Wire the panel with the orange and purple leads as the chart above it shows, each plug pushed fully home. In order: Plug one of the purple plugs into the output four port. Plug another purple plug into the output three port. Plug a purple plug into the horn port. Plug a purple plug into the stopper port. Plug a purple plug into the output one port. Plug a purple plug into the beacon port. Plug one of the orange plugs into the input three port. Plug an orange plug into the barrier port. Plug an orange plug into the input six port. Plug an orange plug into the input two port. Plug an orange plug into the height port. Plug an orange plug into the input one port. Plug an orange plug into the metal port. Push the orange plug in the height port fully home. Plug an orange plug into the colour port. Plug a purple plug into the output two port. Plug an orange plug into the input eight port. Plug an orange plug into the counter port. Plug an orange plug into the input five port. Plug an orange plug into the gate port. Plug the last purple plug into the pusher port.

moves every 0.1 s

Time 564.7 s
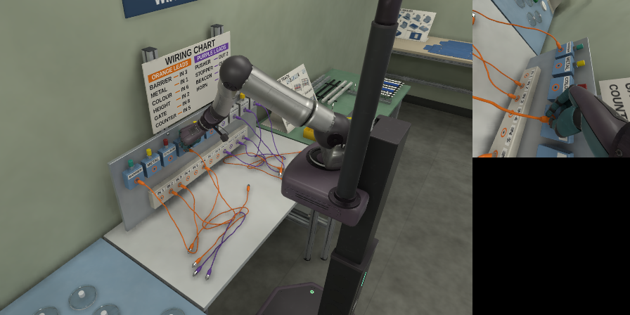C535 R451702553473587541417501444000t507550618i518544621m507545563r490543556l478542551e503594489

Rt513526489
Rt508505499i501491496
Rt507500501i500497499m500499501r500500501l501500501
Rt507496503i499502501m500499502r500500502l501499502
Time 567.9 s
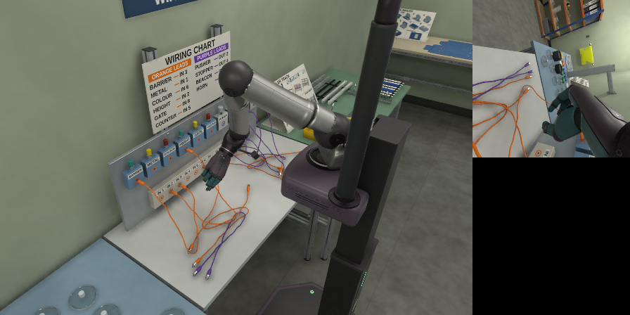C535 R476713502447585504489497401012t515528624i515565625m506544575r490540566l478539559e503594479

R489532460497458502500e480539495
R484532464497458502500e481542493
R479532466497458502500
R476532469497458501500
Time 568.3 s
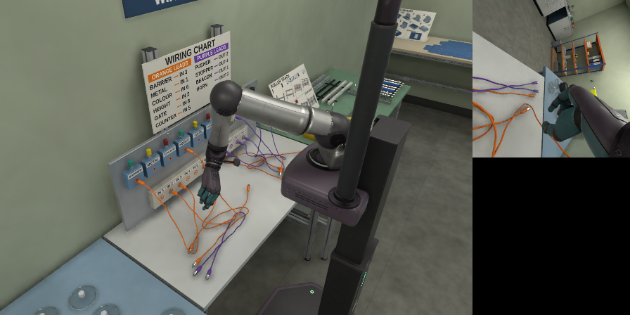C535 R470724489451583475539495408012t515528624i515565625m506544575r490540566l478539559e496608477

R475532471497459501500
R478533476497463501500
R482534480497469501500
R488535487498477500500
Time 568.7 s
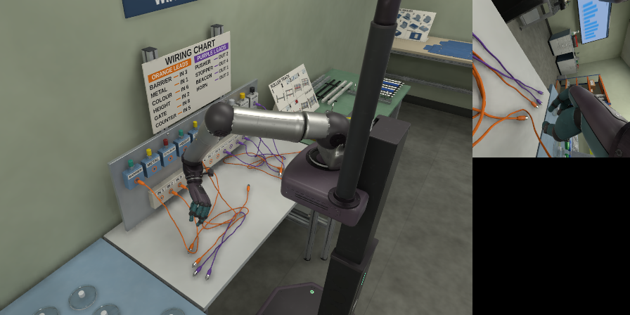C535 R463736479466582453574492433012t515528624i515565625m506544575r490540566l478539559e492624475

R492535492499483500500
R496532496500489500500
R497528498500493501500
R499518500500496501500
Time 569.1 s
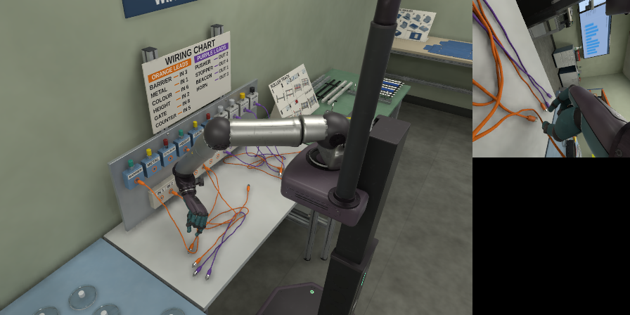C535 R461747478473582449582492443012t515528624i515565625m506544575r490540566l478539559e490637477

R500509500
hold
hold
hold
R499507496
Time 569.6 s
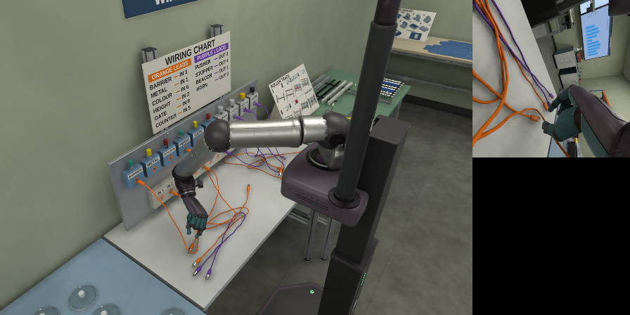C535 R461748478473581449583492444012t515528624i515565625m506544575r490540566l478539559e490639477

R497515492500501500500
R495523489
R495526490
R496525493
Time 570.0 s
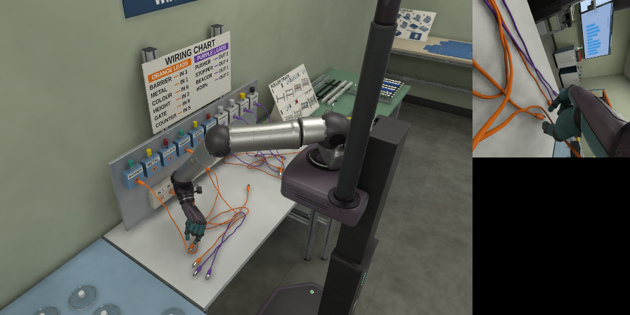C535 R459755475473582449582492444012t515528624i515565625m506544575r490540566l478539559e490645478

R498522496
R500514498
hold
hold
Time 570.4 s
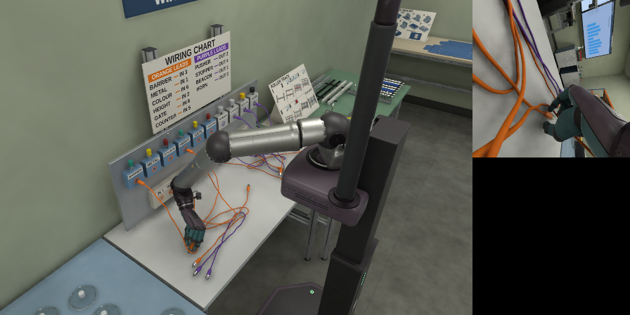C535 R458760474473581449582492444011t513528624i515565625m506544575r490540566l478539559e491650479

hold
Rt502503500i500496500
hold
Ri500496500
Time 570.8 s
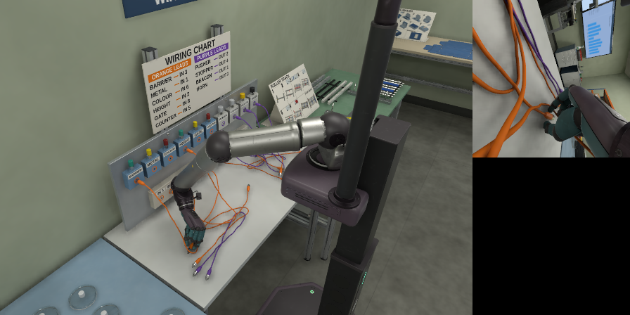C535 R458760474473581449582492443009t512530624i515562625m506544574r490540566l478539559e491650479

Rt503503501i501495500
Rt503503501
Rt503504500i501495500
Rt503502500i500498500
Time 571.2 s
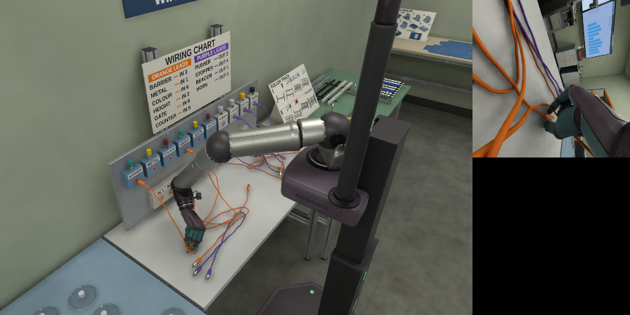C535 R458760474472581449582492443005t512531625i516559626m506544574r490540566l478539559e491650479

Rt504511497i501490496m500500498r500500499l500500499
Rt505520493i503481492m500500497r500500497l501500497
Rt505526490i504476489
Rm500500497r500500497l501501497
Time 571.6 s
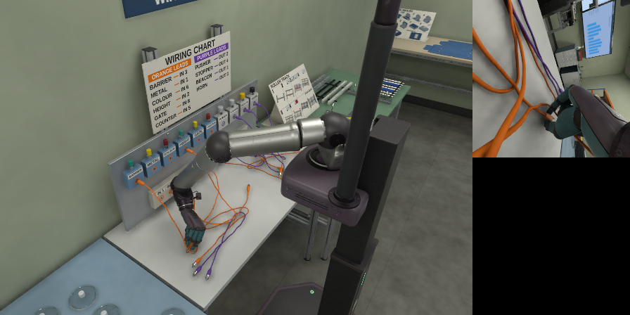C535 R458760473473581449582492443002t513533624i517557625m506544572r490540563l479539557e491650479

Rt505525490m500500497r500500497l501501498
Rm500500497l500500498
Rm500500497r500500497l500500498
hold
Rm500500497r500501497l500501498
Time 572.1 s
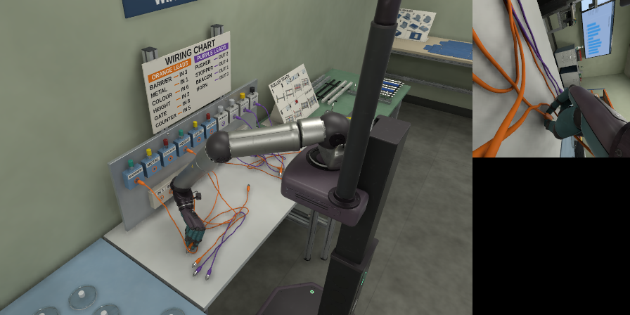C535 R458760473473581448582492443002t513534624i517557625m506544567r490540559l479540553e491651479

R503500502501501500500
R505495509501502500500m500500497l500501498
R508488518501505501500m500500497r499501498
R510477523501514502500t505521493i503479491l500501499
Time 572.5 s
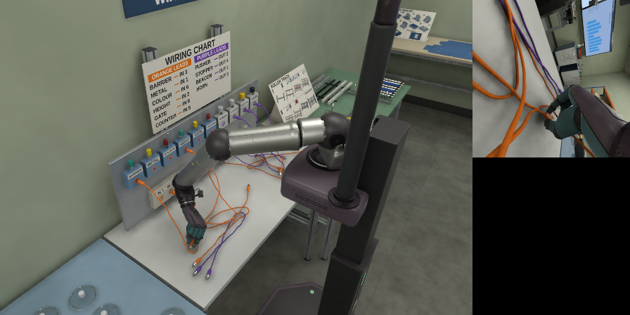C535 R459758477471582450580492440002t513534624i517557625m506544564r490541557l478541551e491649479

R510468522502524503500t504513496i501486494m500501498l500501499
R508463518502533503500t504511497i502487496r500502499e500448501
R505463515503538503500e503446498
R501467514504541503500t502515495i503485494
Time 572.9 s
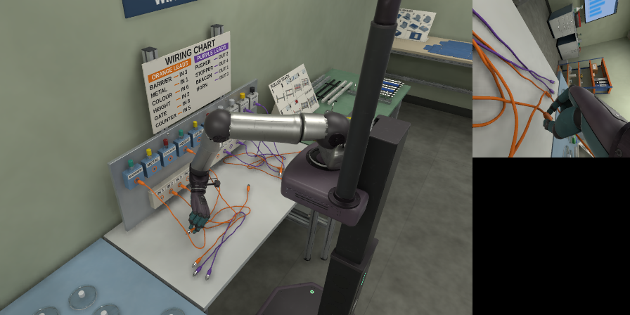C535 R460746484451581468552497414003t515533624i516557626m506545562r490543556l478542551e490632480

R497472514505542503500t501511497i502489496
R493477516505542503500t500511497
R490481518505542502500
R487486520505542502500
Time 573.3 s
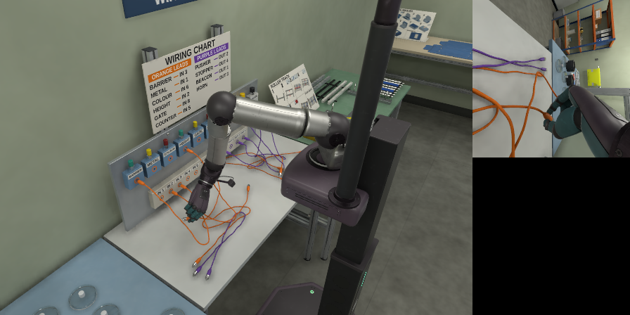C535 R457739491441581500504503400004t514533624i516557626m506545562r490543556l478542551e493617480

R485490522505543501500t501514496i502486495e507479490
R483495524506543500500t501517494i502484493
R480498526506542499500t501519493i503481492
R477501527505538499500t502521492i504479490
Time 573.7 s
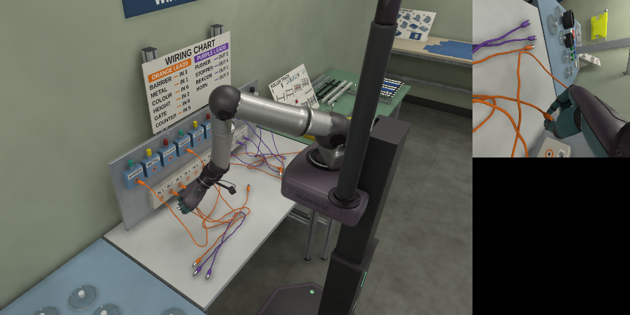C535 R450737500450580534455510411003t513533624i516557625m506545562r490543556l478542551e495611476

R474503527504534499500t503523491i505477489
R473505527503526500500t503524490i505476488
R473507525503518500500
R473509524502510500500
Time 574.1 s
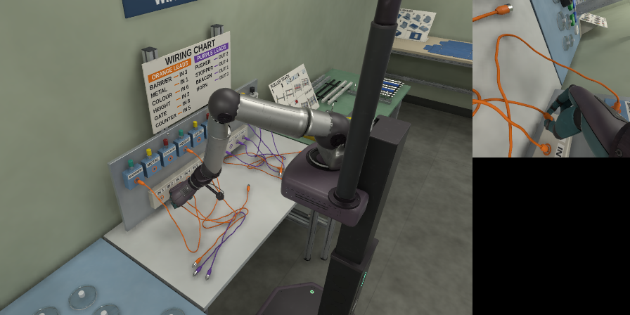C535 R442740510464579550431513429002t513534624i516557625m506545562r490543556l478542551e495612474

R473510523501505500500
R477509519
R482507514
R488504508t503521493i504479491
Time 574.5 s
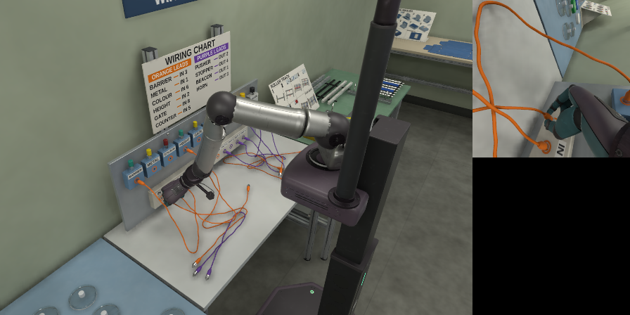C535 R434743516465579551429514431002t512534624i516556625m506545562r490543556l478542551e493617479

R493501505t502513496i502486495
Rt502511497i502489496
R499498502
hold
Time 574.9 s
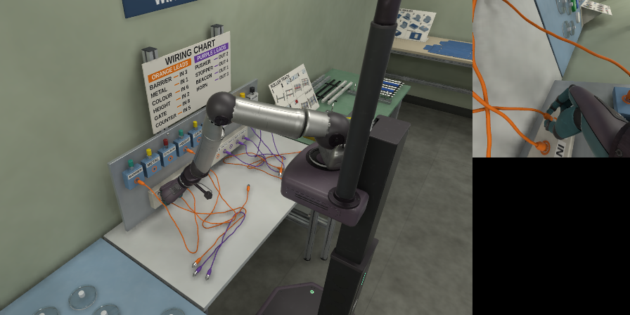C535 R432743517465579551429514431003t512533624i516557625m506545562r490543556l478542551e493618481

hold
R501499500
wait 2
R499500500499503498500
R496501500497506496500
R495501501497506496500
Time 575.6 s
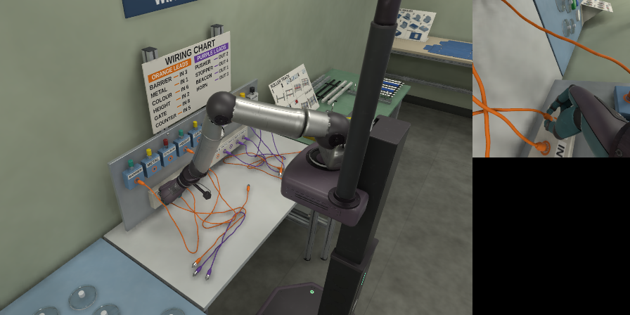C535 R431743517468580551428514432004t512533624i516557625m506545562r490543556l478542551e493618482

R496501503
R496499503
R497499503
R497498502
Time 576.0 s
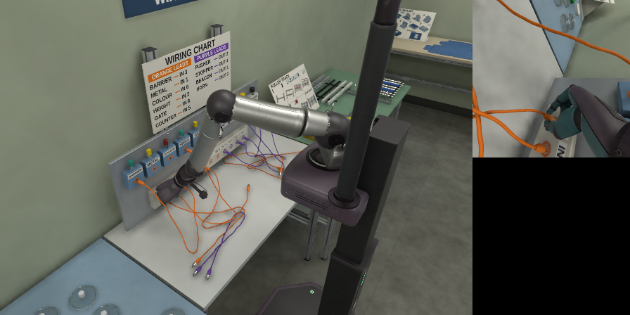C535 R429744518471581551426515434004t513533624i516557625m506545562r490543556l478542551e493618484

R499499502
R499499502t501513496
Rt501516495i502486494
Rt501518494i503483493
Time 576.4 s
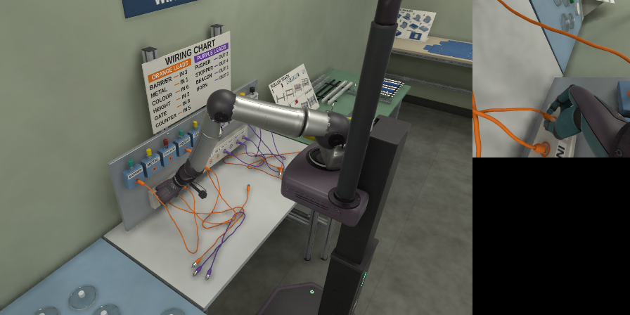C535 R429744518471581551426515434003t513532624i516556625m506545562r490543556l478542551e493618485

Rt501521493i503481492
Rt502523492i504479491
Rt502526490i504477489
hold
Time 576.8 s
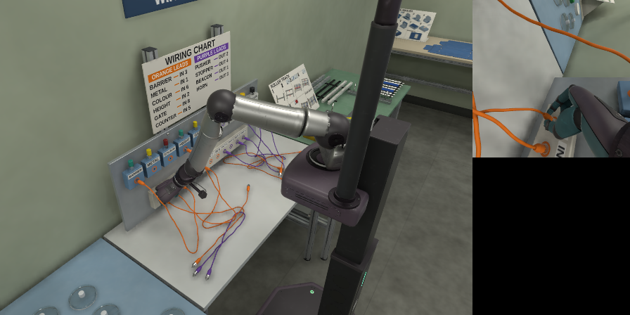C535 R429744518471581551426515434003t513533624i516556625m506545562r490543556l478542551e493618485

R500499501499499500500
R501498501497498497500
R500496501496497495500
R499496502
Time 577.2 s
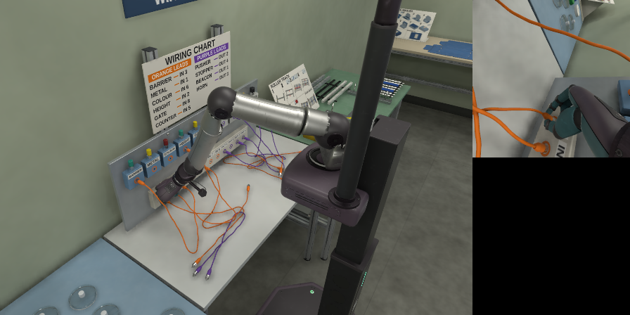C535 R429744518473583548427515433002t513533624i518556625m506545562r490543556l478542551e493617489

R497497503
R495497503
R494497505
R495498506
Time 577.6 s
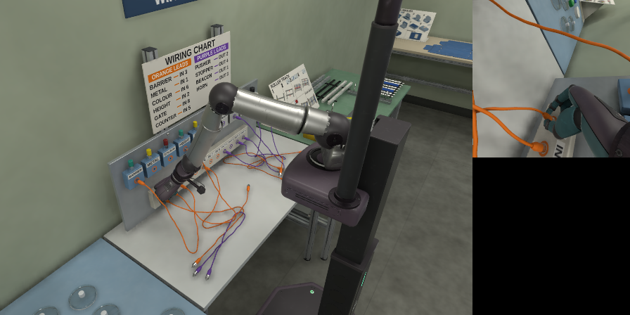C535 R428743519474584547428516432003t514533624i518556625m506545562r490543556l478542551e494616493

R495500507
R494500506
R493499505
R495498505
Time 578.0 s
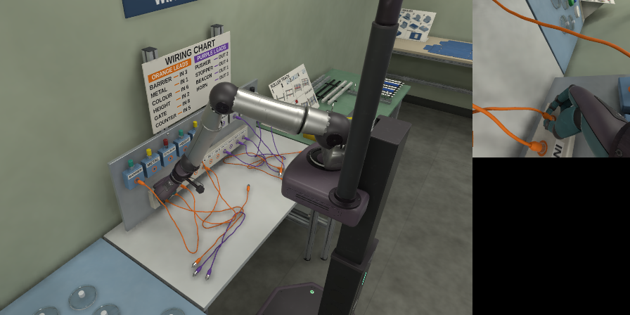C535 R427743520474585547428516432003t514533624i518556625m506545562r490543556l478542551e494616494

R496498505
R496498506
R496499506
R495499505
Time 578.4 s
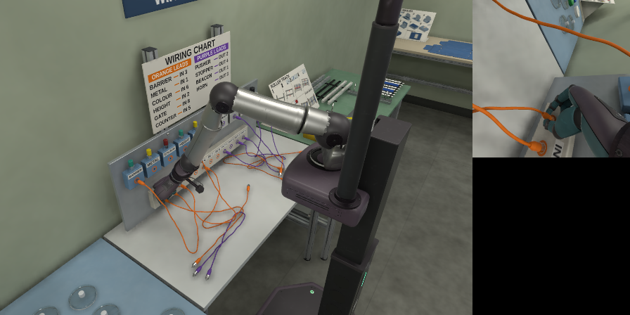C535 R427743520475585547429516432003t515533624i518556625m506545562r490543556l478542551e494616495

R496500504
R498499503
R500499502
R500499502
hold
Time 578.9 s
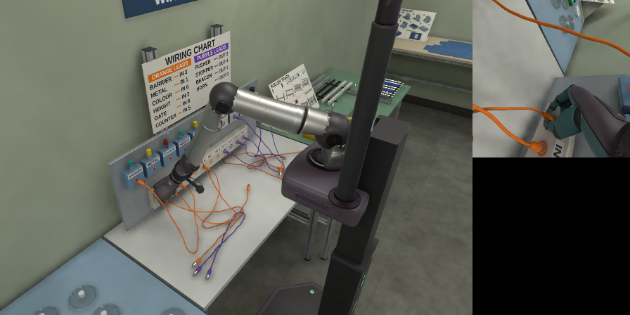C535 R427743520474585547428516432003t514533624i518556625m506545562r490543556l478542551e494616494

hold
Rt501523492i502479491
R499499502t500510497i500491497
R498499502t500499500i501500500
Rt501498500i502502500
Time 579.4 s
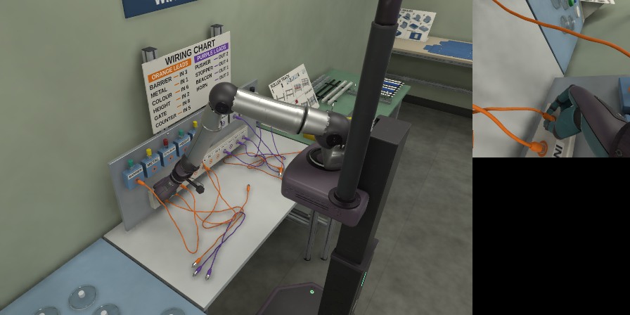C535 R427743520474584547429516432004t514532624i517556625m506545562r490543556l478542551e494616494

Rt500496500i501505500
Rt500496500i499508500m500499504r500499502l500499501
Rt501496500i498507500m500499506r500498507l501498505
Rt501500500m500500506r500498506l500498504
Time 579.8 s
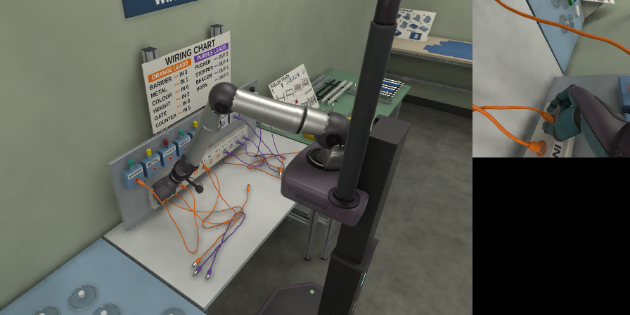C535 R426743520474584547428516432012t514527624i517564625m506544566r490542558l478541552e494616494

Ri498501500m500500506r500497507l501498504
Rm500500502r500498507l500499504
R503499499i499500500m500500502r500500507
R508494495m500500502r500501506l500500503
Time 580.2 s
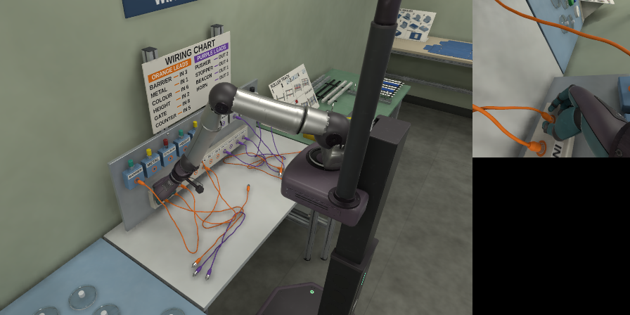C535 R427743520474584547429516432012t515528624i515565625m506544570r490539566l478539558e494616494

R516487490r500502505
R528481482m500500502r500501501
R540479473m500500502r500500499e507472463
R551483464r500500498
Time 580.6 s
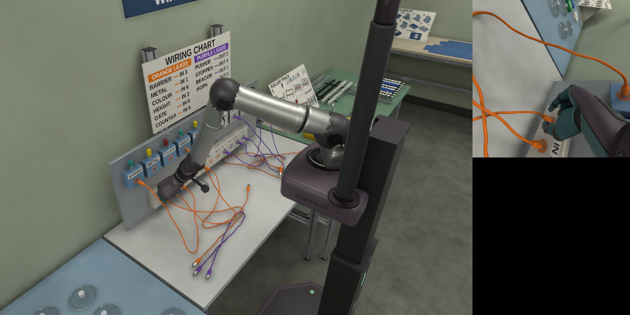C535 R434738515474584547429516432012t515528624i515566625m506544573r490540570l478539559e495609487

R559489458r500500498
R564494453500499500500m500500501r500500498
R567496451500497500500r500500498
R563496448499488502500r500500498
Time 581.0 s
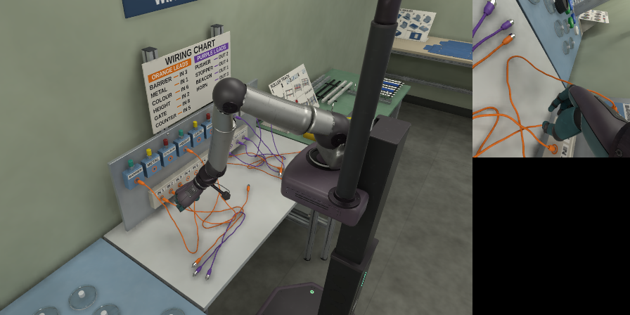C535 R455735499473584546429515431012t515528624i515566625m506544574r490540567l478539559e499603470

R557496446498476503500e507499471
R546496447496465505500e502504484
R537498450495459505500
R526499454493457504500
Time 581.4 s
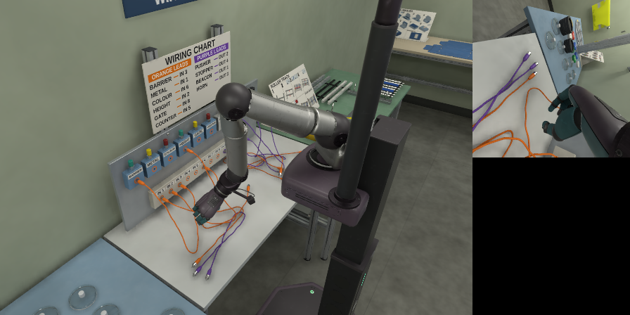C535 R471734481455584532456510411012t515528624i515566625m506543574r490540566l478539559e501603462

R518499457493456503500
R508499462492455502500
R499499469492455502500e493513505
R491502477491456501500e491520505
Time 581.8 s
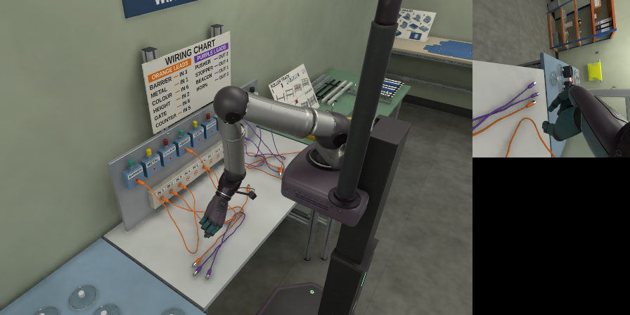C535 R475734466444583498506501400012t515528624i515566625m506544574r490540566l478539559e499606463

R485508483492456500500
R484518489493461499500
R487527492495469498500
R493531496497480499500
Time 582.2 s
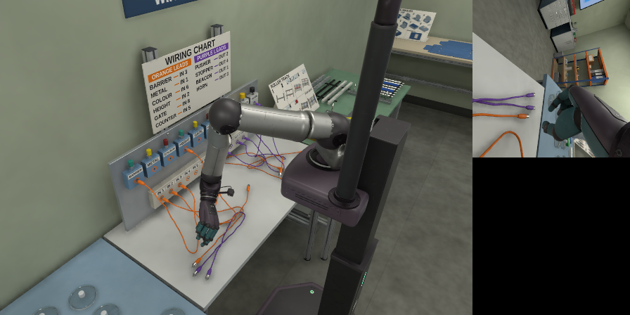C535 R470739459454582466550493414012t515528624i515566625m506544574r490540566l478539559e495618465

R498531498499488500500
R501522500
R502512500500498500500
hold
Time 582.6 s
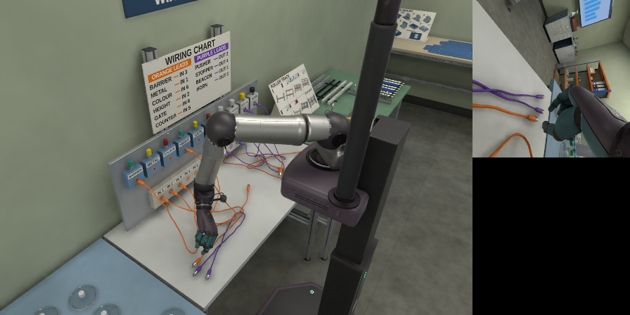C535 R469747459458582461559492420012t515528624i515566625m506544574r490540566l478539559e493627466

R501500500
hold
hold
R498507499
R495516497
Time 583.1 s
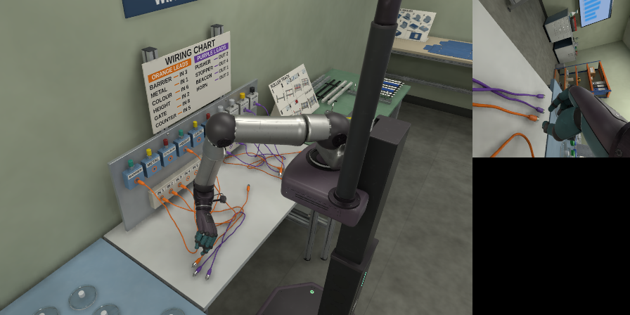C535 R469749458458582461559492420012t515528624i515566625m506544574r490540566l478539559e493627466

R493525495
R492528495
R494528496
R497524499
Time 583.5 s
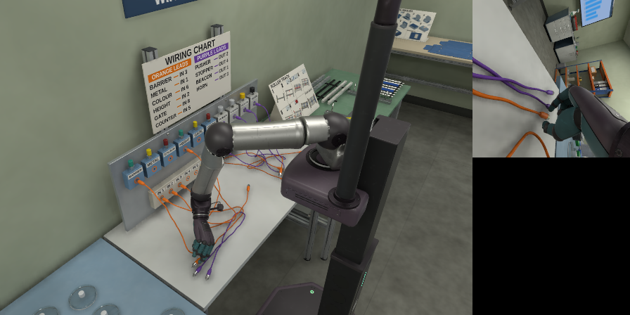C535 R466758457458582461559492420012t515528624i515566625m506544574r490540566l478539559e492636467

R499515500
hold
hold
R501502499t504498501
